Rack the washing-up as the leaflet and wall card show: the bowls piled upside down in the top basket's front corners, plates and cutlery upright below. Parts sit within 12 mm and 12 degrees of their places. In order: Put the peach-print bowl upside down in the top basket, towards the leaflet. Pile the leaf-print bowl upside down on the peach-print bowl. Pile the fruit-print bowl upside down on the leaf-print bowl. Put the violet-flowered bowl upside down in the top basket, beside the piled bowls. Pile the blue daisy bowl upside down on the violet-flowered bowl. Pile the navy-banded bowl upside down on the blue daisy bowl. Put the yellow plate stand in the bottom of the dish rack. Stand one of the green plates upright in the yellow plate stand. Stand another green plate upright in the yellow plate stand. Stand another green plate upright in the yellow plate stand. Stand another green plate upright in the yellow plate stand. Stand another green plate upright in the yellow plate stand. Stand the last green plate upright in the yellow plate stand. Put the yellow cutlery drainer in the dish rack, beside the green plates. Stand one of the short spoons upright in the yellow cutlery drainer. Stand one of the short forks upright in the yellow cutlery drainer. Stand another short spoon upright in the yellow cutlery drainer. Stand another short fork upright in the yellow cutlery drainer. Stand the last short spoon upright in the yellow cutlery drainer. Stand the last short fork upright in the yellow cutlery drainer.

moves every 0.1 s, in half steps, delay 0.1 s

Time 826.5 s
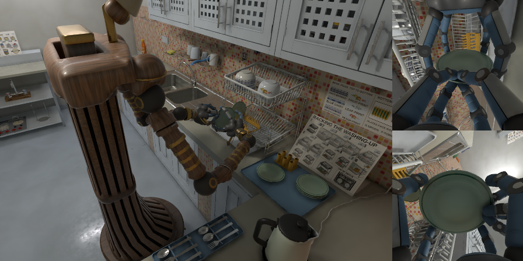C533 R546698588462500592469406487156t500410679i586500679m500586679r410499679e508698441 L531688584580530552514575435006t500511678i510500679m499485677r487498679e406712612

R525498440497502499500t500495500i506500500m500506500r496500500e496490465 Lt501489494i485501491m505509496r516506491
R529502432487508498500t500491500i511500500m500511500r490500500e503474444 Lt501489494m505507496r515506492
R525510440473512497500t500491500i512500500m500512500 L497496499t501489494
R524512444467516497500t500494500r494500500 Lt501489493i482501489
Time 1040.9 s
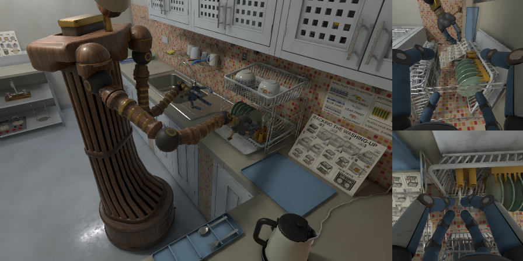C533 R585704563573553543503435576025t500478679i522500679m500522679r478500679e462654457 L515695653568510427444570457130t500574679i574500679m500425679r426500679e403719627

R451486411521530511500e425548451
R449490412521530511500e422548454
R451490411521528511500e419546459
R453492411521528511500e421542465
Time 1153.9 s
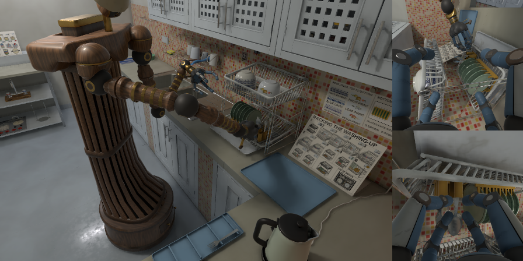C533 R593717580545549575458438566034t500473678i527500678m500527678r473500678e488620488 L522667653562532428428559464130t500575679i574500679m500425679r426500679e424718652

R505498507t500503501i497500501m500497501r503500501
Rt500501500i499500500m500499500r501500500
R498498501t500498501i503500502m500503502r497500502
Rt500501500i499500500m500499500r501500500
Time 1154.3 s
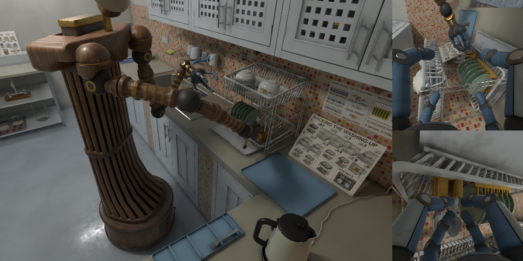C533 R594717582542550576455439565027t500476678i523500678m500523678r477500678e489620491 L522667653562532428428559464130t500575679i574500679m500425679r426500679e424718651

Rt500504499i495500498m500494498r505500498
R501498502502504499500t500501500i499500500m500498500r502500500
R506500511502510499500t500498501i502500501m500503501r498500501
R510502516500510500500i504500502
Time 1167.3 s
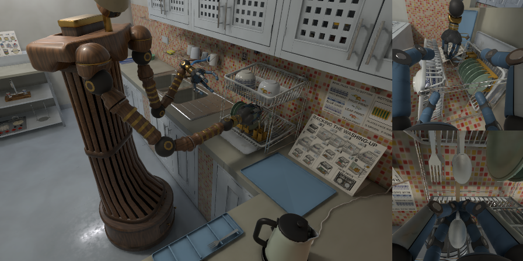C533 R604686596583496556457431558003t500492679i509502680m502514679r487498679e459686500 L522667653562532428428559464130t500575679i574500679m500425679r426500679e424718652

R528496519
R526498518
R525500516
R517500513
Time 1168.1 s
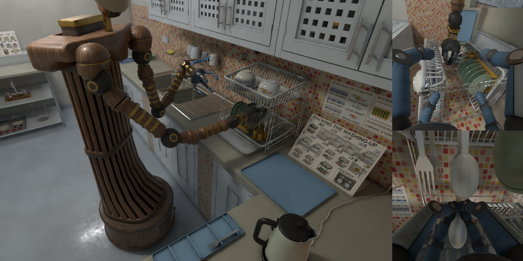C533 R613686602583496556457431559003t500492679i509502680m502514679r487498679e462684512 L521667653562532428428559464130t500575679i574500679m500425679r426500679e424718652

hold
hold
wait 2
R499492503499502504500
R499496504500506511500
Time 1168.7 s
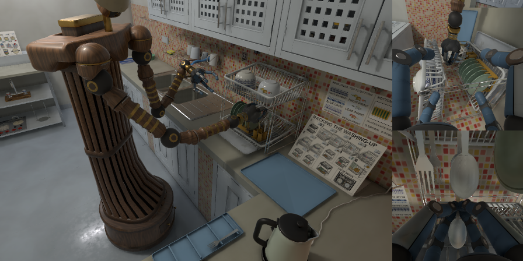C533 R613686602583496556458431559003t500492679i509502680m502514679r487498679e464683511 L521667653562532428428559464130t500575679i574500679m500425679r426500679e424718652

R501500502500508513500e536452464
R498506501498506513500
R499502498498506513500
R499504496498504513500
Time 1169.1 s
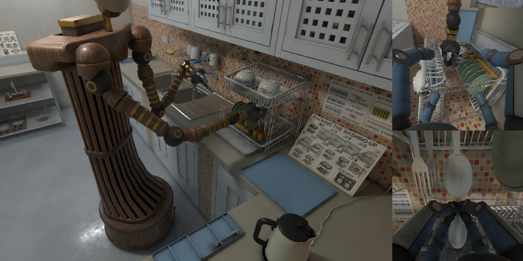C533 R613687603586504551467428561003t500492679i509502680m502514679r487498679e471673503 L522667653562531428428559464130t500575679i574500679m500425679r426500679e424718652

R494504496
R493502492499502503500
R490500495
R487494494
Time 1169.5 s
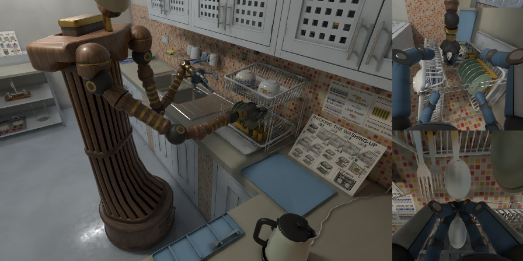C533 R613689602587508549472426562003t500492679i509502680m502514679r487498679e472670500 L522667653562532428428559464130t500575679i574500679m500425679r426500679e424718652

R487492492500498500500
R488494491
R487496494
R488494496
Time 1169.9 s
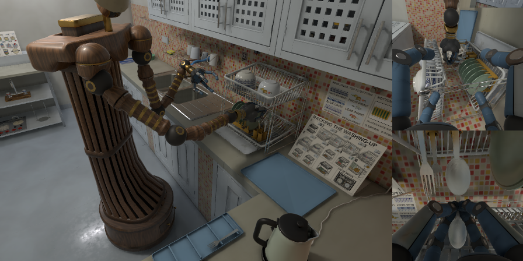C533 R610688600586509550472427562002t500492679i509502680m502514679r487498679e471670496 L521667653562532428428559464130t500575679i574500679m500425679r426500679e424718652

R489494493
R487494494
R487496494
R489496493
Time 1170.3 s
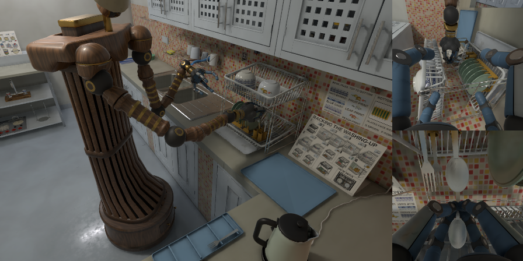C533 R608688600586509550472427562002t500492679i509502680m502514679r487498679e471670494 L522667653562532428428559464130t500575679i574500679m500425679r426500679e424718652

R489496493
R487496494
hold
hold
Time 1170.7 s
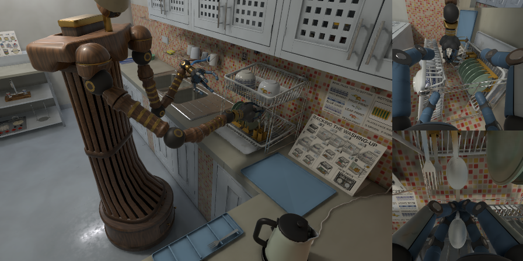C533 R606687598586509550472427562002t500492679i509502679m502514679r487498679e470670492 L522667653562532428428559464130t500575679i574500679m500425679r426500679e424718652

R497496499
hold
hold
R494498496
R490498495
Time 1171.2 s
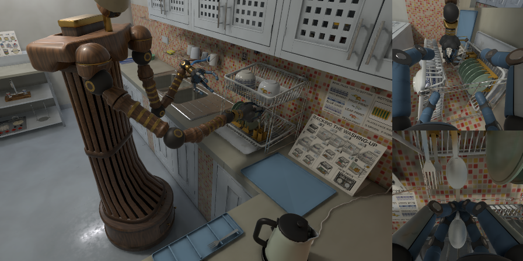C533 R606687599586509550472427562002t500492679i509502679m502514679r487498679e470670492 L522667653562532428428559464130t500575679i574500679m500425679r426500679e424718652

R490498495
R491496493
R493496492
R494498494
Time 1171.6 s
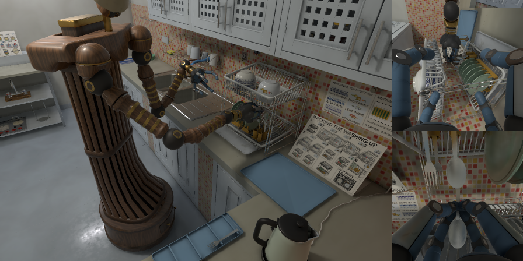C533 R605687597586509550472427562002t500492679i509502679m502514679r487498679e469671490 L521667653562532428428559464130t500575679i574500679m500425679r426500679e424718652

R492498495
R490498495
hold
R497498497
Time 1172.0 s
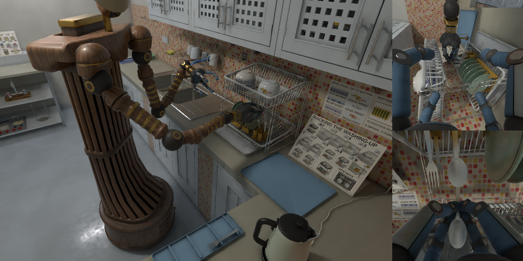C533 R603687597586509550472426562002t500492679i509502679m502514679r487498679e468671489 L522667653562532428428559464130t500575679i574500679m500425679r426500679e424718652

hold
R497496497
hold
R497498497
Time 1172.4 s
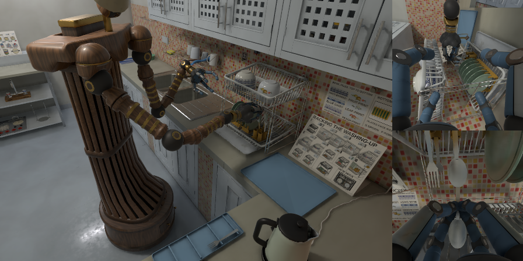C533 R603687596586509550472427562002t500492679i509502679m502514679r487498679e468671489 L522667653562532428428559464130t500575679i574500679m500425679r426500679e424718652

hold
R495498498
hold
R495496498
R495496498
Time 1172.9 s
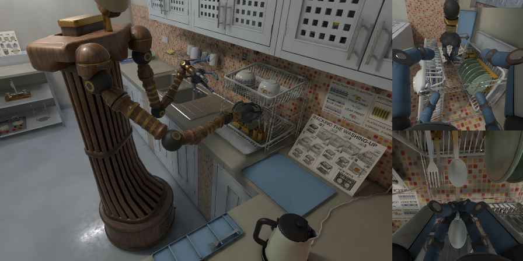C533 R603688596586509550472427562002t500492679i509502679m502514679r487498679e468671488 L522667653562532428428559464130t500575679i574500679m500425679r426500679e424718652

hold
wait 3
R495498498
hold
R495496498
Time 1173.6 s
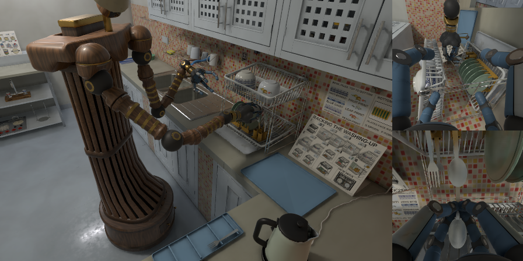C533 R603688596586509550472427562002t500492679i509502679m502514679r487498679e468671488 L522667653562532428428559464130t500575679i574500679m500425679r426500679e424718652

R496496499
hold
R496498499
hold
R500496500
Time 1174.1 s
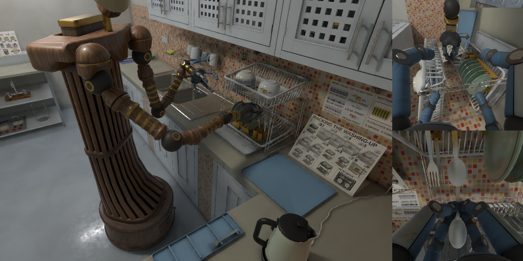C533 R602688596586509550472427562002t500492679i509502679m502514679r487498679e467671488 L522667653562532428428559464130t500575679i574500679m500425679r426500679e424718652

R503496501
R501498502
hold
hold
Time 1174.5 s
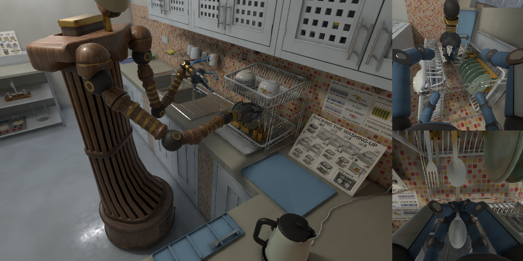C533 R603687597586509550472427562002t500492679i509502679m502514679r487498679e468671489 L522667653562532428428559464130t500575679i574500679m500425679r426500679e424718652

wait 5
R497498497
R496496495
hold
R497496497
hold
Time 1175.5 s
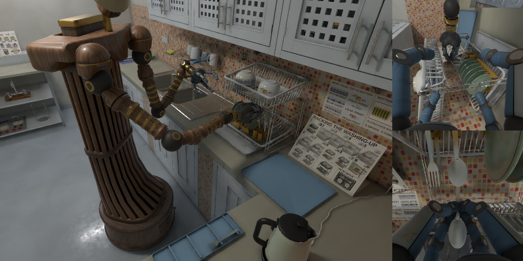C533 R603687596586509550472427562002t500492679i509502679m502514679r487498679e468671488 L522667653562532428428559464130t500575679i574500679m500425679r426500679e424718652

R497498497
hold
R497498497
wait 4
R495496498
R494494496
hold
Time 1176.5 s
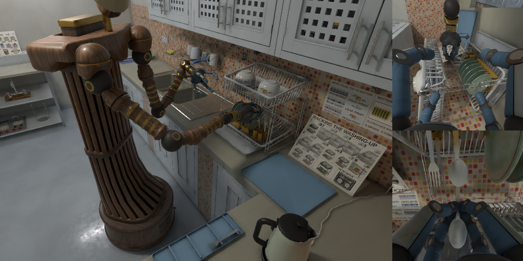C533 R602687596586509550472427562002t500492679i509502679m502514679r487498679e467671487 L522667653562532428428559464130t500575679i574500679m500425679r426500679e424718652

hold
R497496497
R495496498
hold
hold
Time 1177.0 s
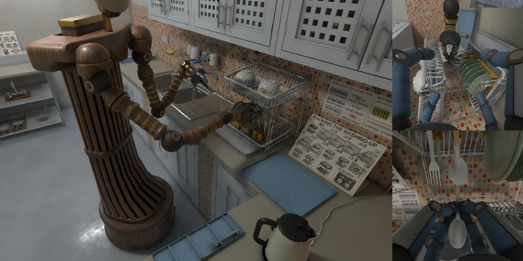C533 R602687595586509550472427562002t500492679i509502679m502514679r487498679e467671487 L522667653562532428428559464130t500575679i574500679m500425679r426500679e424718652

hold
hold
R495498498
hold
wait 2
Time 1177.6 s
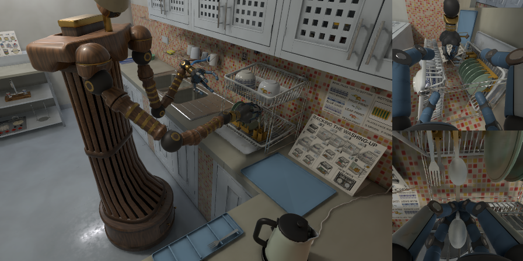C533 R602687595586509550472427562002t500492679i509502679m502514679r487498679e467671487 L521667653562532428428559464130t500575679i574500679m500425679r426500679e424718652

R495498498
hold
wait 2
R497496499497496497500
R499496498492492496500
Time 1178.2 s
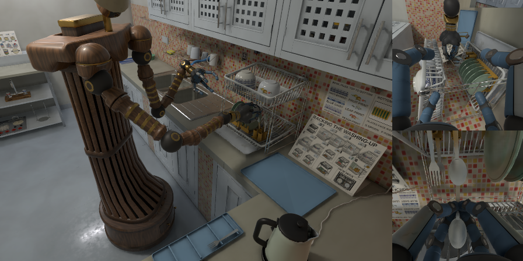C533 R601687595586508550471427562002t500492679i509502679m502514679r487498679e467671486 L521667653562532428428559464130t500575679i574500679m500425679r426500679e424718652

R501494497490492495500
R502494499492492495500
R503498501493494498500
R505500502496496499500
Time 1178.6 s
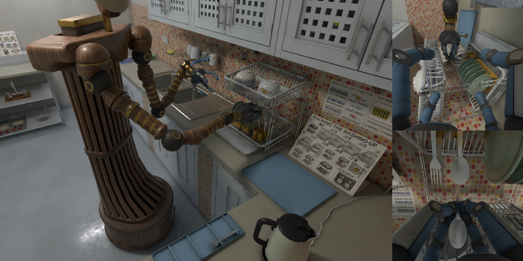C533 R602687595583509554465432565002t500492679i509502679m502514679r487498679e469667485 L522667653562532428428559464130t500575679i574500679m500425679r426500679e424718652

R508502505498498501500
R508506505499500503500
R508504505497500503500
R508506505
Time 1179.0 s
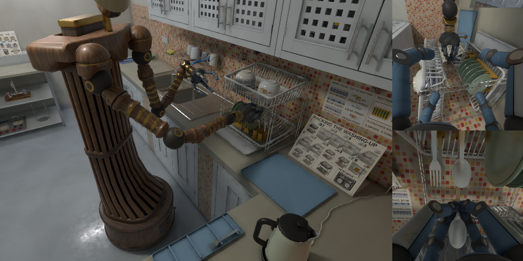C533 R604688597583511555465433566002t500492679i509502679m502514679r487498679e472665487 L522667653562532428428559464130t500575679i574500679m500425679r426500679e424718652

R508504505499500503500
R506506506499500503500
hold
hold
